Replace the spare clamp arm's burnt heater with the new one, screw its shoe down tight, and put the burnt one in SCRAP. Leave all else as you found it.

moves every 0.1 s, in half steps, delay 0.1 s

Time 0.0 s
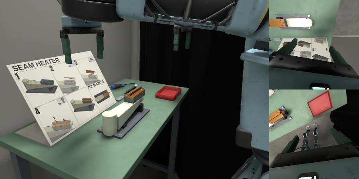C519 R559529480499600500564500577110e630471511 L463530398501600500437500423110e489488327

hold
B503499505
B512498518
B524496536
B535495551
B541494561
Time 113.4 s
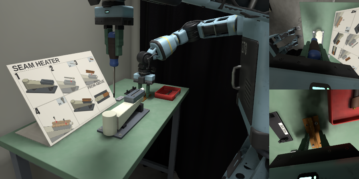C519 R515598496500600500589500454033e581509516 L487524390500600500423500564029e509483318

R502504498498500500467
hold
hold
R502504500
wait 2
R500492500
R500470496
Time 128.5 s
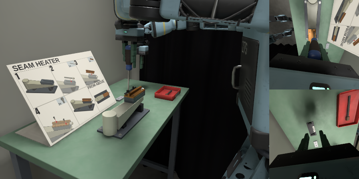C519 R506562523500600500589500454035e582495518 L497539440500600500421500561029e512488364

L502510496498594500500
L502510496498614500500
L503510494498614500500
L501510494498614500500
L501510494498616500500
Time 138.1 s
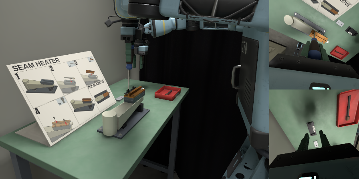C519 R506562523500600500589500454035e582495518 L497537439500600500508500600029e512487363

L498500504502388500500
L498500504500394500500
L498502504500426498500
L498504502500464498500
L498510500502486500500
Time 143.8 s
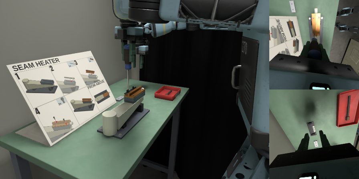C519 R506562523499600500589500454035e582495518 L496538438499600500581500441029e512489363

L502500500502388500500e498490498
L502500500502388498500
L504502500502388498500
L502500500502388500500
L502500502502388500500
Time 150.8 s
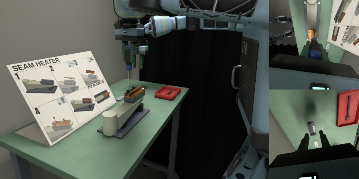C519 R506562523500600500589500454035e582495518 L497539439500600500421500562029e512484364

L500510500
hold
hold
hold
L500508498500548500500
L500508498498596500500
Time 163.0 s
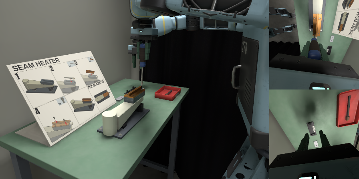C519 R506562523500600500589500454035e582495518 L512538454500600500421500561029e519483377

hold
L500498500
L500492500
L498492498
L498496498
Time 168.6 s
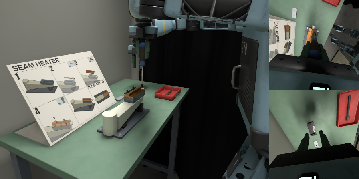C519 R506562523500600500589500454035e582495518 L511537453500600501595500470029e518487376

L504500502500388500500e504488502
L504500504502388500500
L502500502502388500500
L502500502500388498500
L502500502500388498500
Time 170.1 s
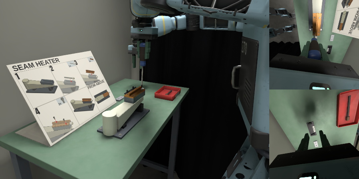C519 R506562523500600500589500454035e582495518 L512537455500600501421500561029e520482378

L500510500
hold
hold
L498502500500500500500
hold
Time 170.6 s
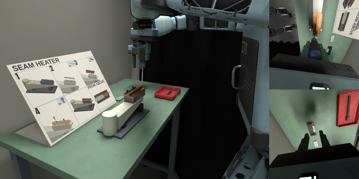C519 R506562523500600500589500454035e582495518 L512539454500600500421500561029e520483378

L500502500500508500500
L502504500500548500500
L502506498500590502500
L502506496500610502500
L500508496500616500500
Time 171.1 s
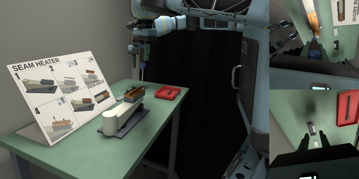C519 R506562523500600500589500454035e582495518 L512539454500600500455500589029e519483377

L500508498498616500500
L500508498498616500500
L500508496500616500500
L498508496500616500500
L498508498500616500500
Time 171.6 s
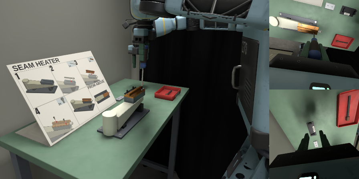C519 R506562523500600500589500454035e582495518 L512539453500600500557500582029e518485376

L498508498500614500500
L496508498500616500500
L496508500498616500500
L496508502498616500500
L496508502500614500500
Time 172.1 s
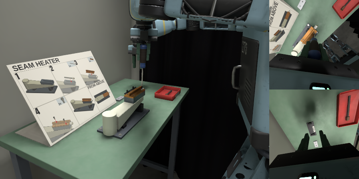C519 R506562523500600500589500454035e582495518 L511539453500600500599500489029e518487376

L496508502500614500500
L498508502500616500500
L498508502500616500500
L498508504498616500500
L498508504498616500500
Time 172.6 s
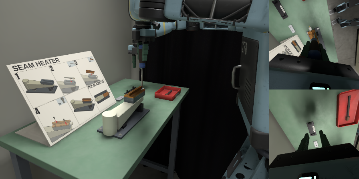C519 R506562523500600500589500454035e582495518 L510539453500600501539500408029e518488376

L500508504498616500500
L500508504500616500500
L502506504500608500500
L502496502500568500500
L500488502500518500500
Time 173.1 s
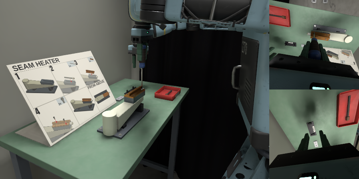C519 R506562523500600500589500454035e582495518 L510539454500600500443501418029e518489377

L500486498500458500500
L500492496500412500500
L500498496500394500500
L500500498502388498500
L500500496502388498500
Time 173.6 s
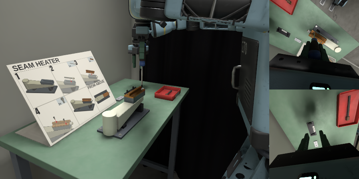C519 R506562523499600500589500454035e582495518 L510537453500600500500500400029e518487377

L500500496500388500500
L502500496500388500500
L504500498502388500500
L504500498502386500500
L504500498502388498500
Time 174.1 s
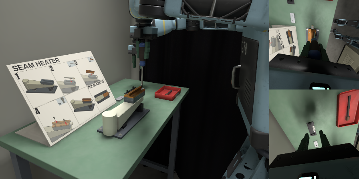C519 R506562523500600500589500454035e582495518 L511537453500600500587501450029e518487376

L504500500502388498500e502488500
L504500502500388500500
L504500502500388500500
L502502502502386498500
L502500502502388498500
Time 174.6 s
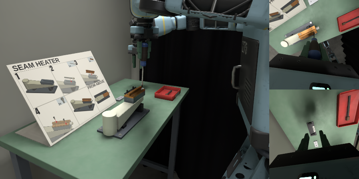C519 R506562523500600500589500454035e582495518 L512537453500600500586500551029e518484376

L502498502500388500500
L502498504500388500500
L500500504500388500500
L500502504500388500500
L500500504502388500500
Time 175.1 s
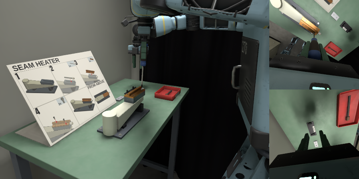C519 R506562523500600500589500454035e582495518 L512537454500600500497500600029e519482377

L498498504502388500500
L498500502502394498500
L498504500500428498500
L498506500500464500500
L500510500500486500500
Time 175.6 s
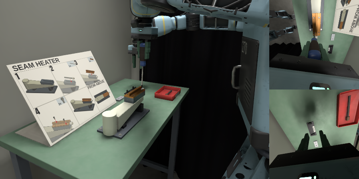C519 R506562523500600500589500454035e582495518 L512537454500600500423500564029e520481378

L500514500
L500510500
hold
hold
L500504500500548500500
L502506498500594500500
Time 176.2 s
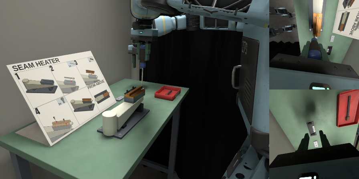C519 R506562523500600500589500454035e582495518 L512539454500600500421500561029e520482378

L502508496500612500500
L502508496500616500500
L500508498500616500500
L500508498498616500500
L500508498500616502500
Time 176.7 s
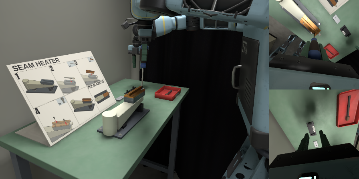C519 R506562523500600500589500454035e582495518 L512539453500600500506500600029e519484377

L498508496500618500500
L498508498500618500500
L496508498500616500500
L496508500498616500500
L496508500498614500500
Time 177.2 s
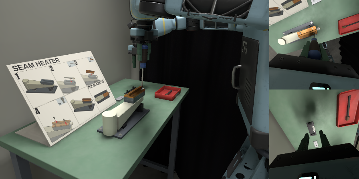C519 R506562523500600500589500454035e582495518 L512539453500600500591500542029e518486376

L496508500500616500500
L496508500500616500500
L496508502500616500500
L498508502498616500500
L498508504498616500500
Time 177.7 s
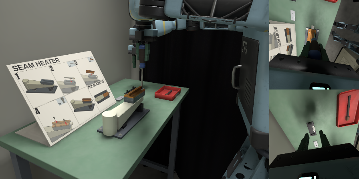C519 R506562523500600500589500454035e582495518 L511539453500600500581500441029e518487376

L498508504498616500500
L498508502500618500500
L500508502500616500500
L500508504498616500500
L502506504498608502500
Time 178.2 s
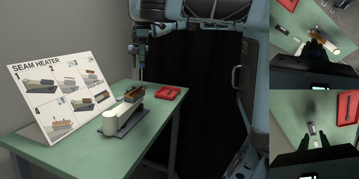C519 R506562523500600500589500454035e582495518 L510539453500600501486501401029e518488376

L502498502498570502500
L500490500500518500500
L498486498500458500500
L500490496500412500500
L502498496500392498500
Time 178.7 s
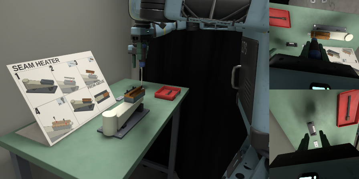C519 R506562523500600500589500454035e582495518 L510538454500600500451500413029e518488377

L500500498502390498500
L500500498502388500500
L500500496500388500500
L502500496500388500500
L504500498502388500500
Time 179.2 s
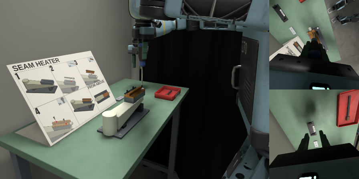C519 R506562523500600500589500454035e582495518 L511537453500600500550500413029e518487376

L504500498502388500500e498488496
L502500498502388498500
L502500500502388498500
L504500500502388500500
L504500502500386500500
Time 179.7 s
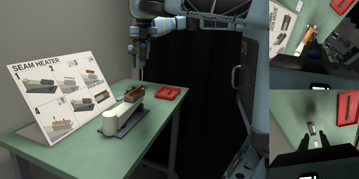C519 R506562523500600500589500454035e582495518 L511537453500600500600500500029e518485375

L502500502500388498500
L502500504502388498500
L502500504502388500500
L502500502500390500500
L502500502500388500500
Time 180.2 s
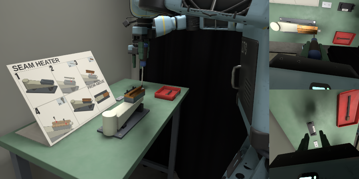C519 R506562523500600500589500454035e582495518 L512537453500600501548499588029e518483376

L500500504500386498500
L500500504502386498500
L498500504502390500500
L498500502500396500500
L500502502500426500500
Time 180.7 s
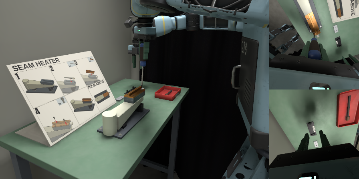C519 R506562523500600500589500454035e582495518 L512537454500600501448499585029e519481377

L498506500500462500500
L498510500500486500500
L498514500
L500510500
L500504500500500500500
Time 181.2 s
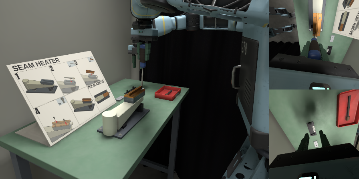C519 R506562523500600500589500454035e582495518 L512539454500600500421500561029e520481378

hold
hold
L500506498500548500500
L502508498500596500500
L502508496500614502500
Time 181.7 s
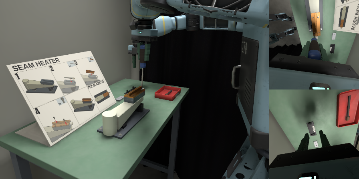C519 R506562523500600500589500454035e582495518 L512539454500600500437500578029e520482377

L502510496500616502500
L500510498498616500500
L498510498498616500500
L498510498498618500500
L498510496500618500500
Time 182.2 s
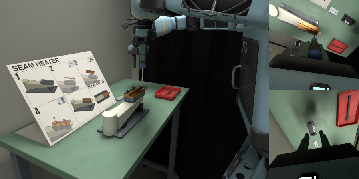C519 R506562523500600500589500454035e582495518 L512539453500600500538500593029e519484377

L498510498500616500500
L498510498500616500500
L498510498500614500500
L496510500500616500500
L496510500498616500500
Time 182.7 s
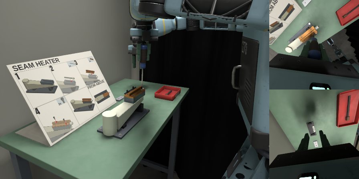C519 R506562523500600500589500454035e582495518 L511539452500600500599500511029e518486376

L496510502498616500500
L498510502500616500500
L498508502500616500500
L498508502500618500500
L498508504498618500500
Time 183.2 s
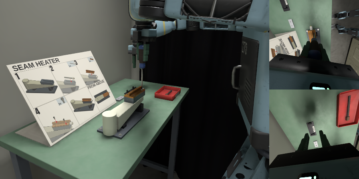C519 R506562523500600500589500454035e582495518 L511539453500600500558500419029e518487376

L500508504498618500500
L500508504498616500500
L500508502498616500500
L500508502500608500500
L500498502500568500500
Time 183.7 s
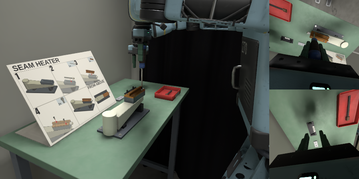C519 R506562523500600500589500454035e582495518 L510539454500600501456501410029e518489377

L500490500498518500500
L500486500500458500500
L502490498500412500500
L500498496500394500500
L500500496500388500500
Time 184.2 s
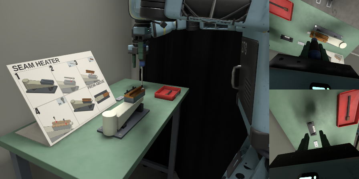C519 R506562523499600500589500454035e582495518 L510537454500600500479500402029e518487377

L500500496502388500500
L502500496502388500500
L502500496502390498500e500488496
L504500498502390498500
L502500498502386500500
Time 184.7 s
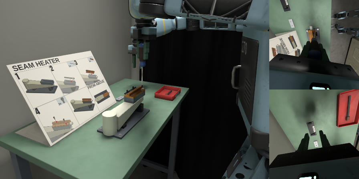C519 R506562523499600500589500454035e582495518 L511537453500600500574500433029e518486376

L504504498500386498500
L502500500500386498500
L502500502500388500500
L504500502502388500500
L504500502502388500500
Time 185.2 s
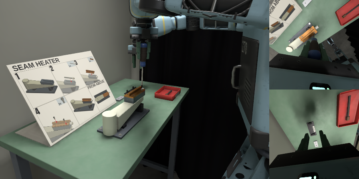C519 R506562523500600500589500454035e582495518 L512538453500600500595500532029e518484376

L502500502500388500500
L502500502500388498500
L502500504502388498500
L502500504502388500500
L500500504500388500500
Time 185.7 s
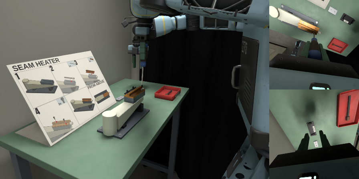C519 R506562523500600500589500454035e582495518 L512538454500600501519499598029e519482376

L498500502500388500500
L498500502500388498500
L498500502502396498500
L498502502500426500500
L500504502500462500500
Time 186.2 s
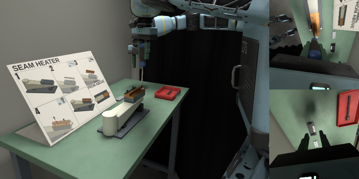C519 R506562523500600500589500454035e582495518 L512538454500600501428500569029e520480377

L500510502500486500500
L500514500
L500510498
hold
hold
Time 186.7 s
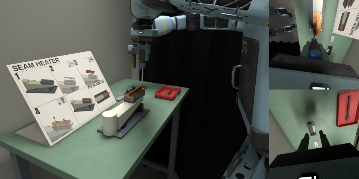C519 R506562523500600500589500454035e582495518 L512539454500600500421500561029e520481378

hold
L500506500500548500500
L502508498498596500500
L502508498500614500500
L500510496500616500500
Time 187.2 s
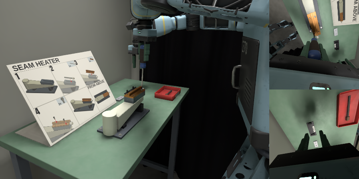C519 R506562523500600500589500454035e582495518 L512539454500600500455500589029e520482378

L500510496500616500500
L500510498500616502500
L500510498498616502500
L498510498498616500500
L496510498500616500500
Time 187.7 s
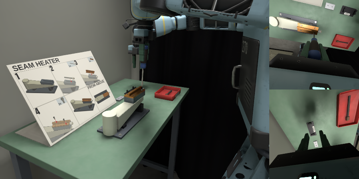C519 R506562523500600500589500454035e582495518 L512539453500600500557500582029e519484376

L496510498500616500500
L496510498500616500500
L496510500500618500500
L496510500498614500500
L496510502498616500500
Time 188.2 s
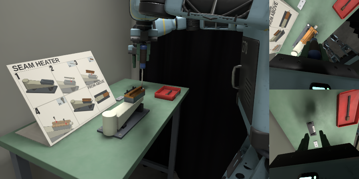C519 R506562523500600500589500454035e582495518 L511539453500600500599500489029e518486376

L496510502500616500500
L496510502500616500500
L498510502498616500500
L498510504498616500500
L498510504498616500500
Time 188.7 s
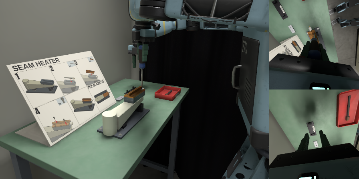C519 R506562523500600500589500454035e582495518 L510539453500600500538500408029e518487376

L500510504498616500500
L500510504500616500500
L500508502500608500500
L500498502500568500500
L500490502498518500500
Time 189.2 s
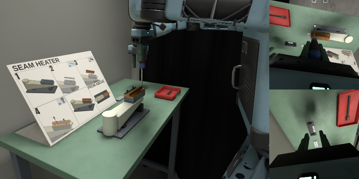C519 R506562523500600500589500454035e582495518 L510540454500600501443501418029e518488377

L500486500500458500500
L502490496500414500500
L501498494500392500500
L500502496500388500500
L500502498502386500500
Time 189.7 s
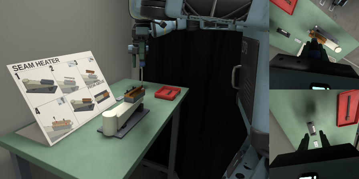C519 R506562523499600500589500454035e582495518 L510538453500600500500500400029e519487377

L502500498502390500500
L502500496502390498500e498488496
L502500496502388498500
L502500498502388500500
L504500500500386500500
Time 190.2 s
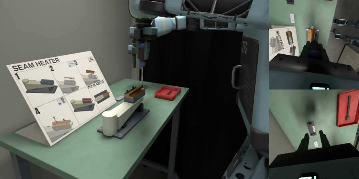C519 R506562523500600500589500454035e582495518 L511538453500600501587500450029e518485376

L504500500500386498500
L504500500502388498500
L504500500502388500500
L502500502500388500500
L502500504500390500500
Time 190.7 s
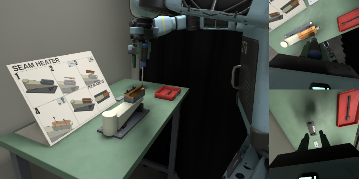C519 R506562523500600500589500454035e582495518 L512537453500600501586500551029e518483375

L502500504500388500500
L502500504502386498500
L500500504502388498500
L500500502500388500500
L500500502500386500500
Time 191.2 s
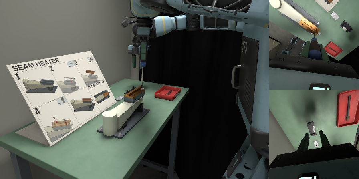C519 R506562523500600500589500454035e582495518 L512538454500600500499500600029e519481377

L500500504502386500500
L498500504502394500500
L498502502500428498500e504488504
L498506500500462498500
L500510500
